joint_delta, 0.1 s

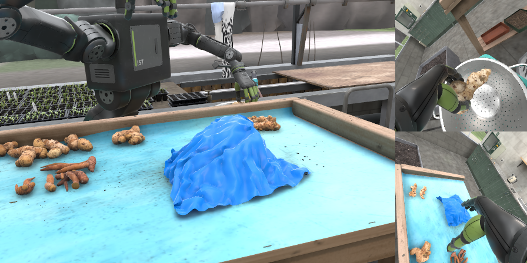R joints 142 75 -94 112 -82 98 -142, 376 -343 1200, 0 0 -100, 100 0 0, 96, tips 15 -12 123, 21 106 124, 4 106 125, -13 107 122, -28 104 102. L joints 94 113 -117 122 98 -38 -37, 282 410 822, 0 0 -100, -82 57 0, 53, tips 15 -14 124, 21 -77 126, 4 -88 125, -12 -88 121, -28 -79 109. Torso joints 377. Camera 843 -971 1181, -48 82 -31, 87 49 -5

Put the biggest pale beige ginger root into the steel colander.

R501499501498501501499500 L497473437474495564479485t500471493i499514497m500510498r502507500l500500500 T498
